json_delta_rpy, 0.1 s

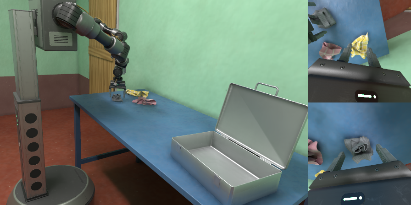R 515 70 43, 9 19 -98, -90 44 1, 94. L 638 199 202, 14 0 -99, 64 76 9, 45. Base. Camera -301 -1501 541, 57 77 -29, 81 -58 8

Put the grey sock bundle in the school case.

{"right": {"position": {"x": 0.3, "y": 0.8, "z": -5.5}, "grip": 0.84}}
